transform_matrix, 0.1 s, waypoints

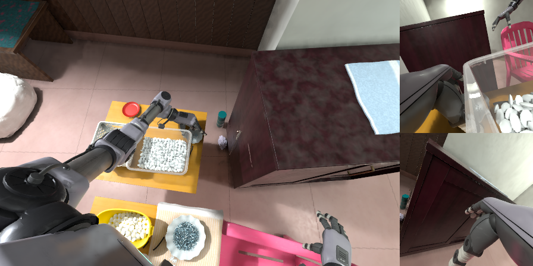R 373 -315 221, 23 7 -97, 97 9 24, 96, tips 15 -12 123, 26 105 124, 5 106 125, -16 106 122, -40 102 103. L 450 260 35, -8 -53 -85, -60 70 -38, 70, tips 15 12 123, 26 -102 125, 5 -43 74, -11 -40 66, -27 -38 60. Base. Head 38 69. Camera 204 35 905, 29 22 -93, 62 -79 0
right matrix: -0.101 0.968 0.231 0.373 0.994 0.088 0.066 -0.315 0.044 0.236 -0.971 0.221; gripper: 0.096; thumb: 0.015 -0.012 0.123; index: 0.026 0.105 0.124; middle: 0.005 0.106 0.125; ring: -0.016 0.106 0.122; little: -0.040 0.102 0.103
left matrix: -0.794 -0.602 -0.080 0.450 -0.478 0.701 -0.529 0.260 0.374 -0.382 -0.845 0.035; gripper: 0.070; thumb: 0.015 0.012 0.123; index: 0.026 -0.102 0.125; middle: 0.005 -0.043 0.074; ring: -0.011 -0.040 0.066; little: -0.027 -0.038 0.060
base: 0.000 0.000 0.000
head: 0.666 1.200

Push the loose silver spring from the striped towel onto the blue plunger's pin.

right matrix: -0.100 0.969 0.227 0.373 0.994 0.088 0.065 -0.315 0.043 0.232 -0.972 0.221
left matrix: -0.795 -0.602 -0.079 0.449 -0.478 0.701 -0.530 0.259 0.374 -0.383 -0.845 0.036; thumb: 0.015 0.013 0.123; index: 0.026 -0.105 0.125; little: -0.027 -0.037 0.059
head: 0.660 1.200
